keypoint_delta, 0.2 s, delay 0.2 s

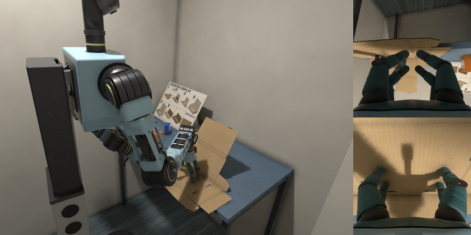R 89 640 843, 7 100 6, -60 0 80, 111, tips 19 -64 131, 19 63 131, -19 63 131, -19 -62 131. L -94 604 863, 69 64 32, -43 2 90, 13, tips 19 16 130, 19 -14 129, -19 -14 129, -19 14 129. Base. Camera 1457, 2 39 92, 100 -6 0

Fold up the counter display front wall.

R500509499497501503503501496t500501501i500500500m500499500r500500500 L500578431486493526486494547t500494501i500506502m500505502r500495502 B500500500
